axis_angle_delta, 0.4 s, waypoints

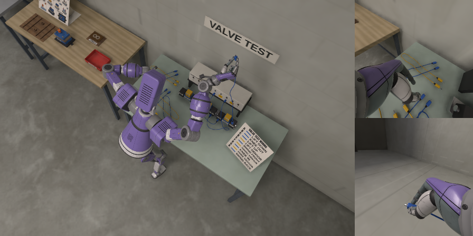R 468 -305 1001, 86 28 42, 11 -92 37, 1, tips 16 35 124, 16 58 125, 7 45 62, -10 43 56. L 419 298 183, 30 -54 -79, -38 -82 42, 13, tips 15 -27 124, 15 -67 125, 7 -43 74, -10 -40 66. Base. Camera -389 -706 2198, 30 28 -91, 72 -69 2

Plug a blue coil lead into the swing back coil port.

right position: 0.1 0.0 0.0; rotation: 0.85 -0.35 0.40 0.2; gripper: 0.0; thumb: 0.3 2.2 -0.9; index: 0.4 -2.2 -1.0; middle: 0.0 0.0 0.0; ring: 0.0 0.0 0.0
left position: 0.1 0.0 0.0; thumb: 0.0 0.0 0.0; index: 0.0 0.0 0.0; middle: 0.0 -0.1 0.0; ring: 0.0 0.0 0.0
base: 2.1 3.1 -2.4
